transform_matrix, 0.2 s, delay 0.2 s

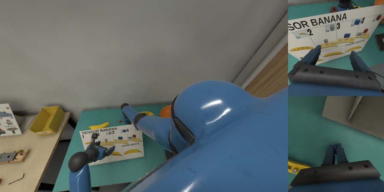R 521 -318 29, -27 2 -96, 10 99 0, 14. L 424 -48 244, 28 -50 -82, -88 -48 0, 94. Base. Camera 88 -56 949, 49 -48 -72, -70 -71 0
right matrix: -0.958 0.101 -0.269 0.521 0.099 0.995 0.023 -0.318 0.270 -0.005 -0.963 0.029; gripper: 0.014
left matrix: 0.390 -0.878 0.278 0.424 -0.720 -0.479 -0.503 -0.048 0.575 -0.004 -0.818 0.244; gripper: 0.094
base: 0.000 0.000 0.000

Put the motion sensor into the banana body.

right matrix: -0.945 0.195 -0.263 0.522 0.190 0.981 0.045 -0.325 0.267 -0.008 -0.964 0.065; gripper: 0.000
left matrix: 0.390 -0.878 0.278 0.424 -0.719 -0.479 -0.503 -0.048 0.575 -0.004 -0.818 0.245
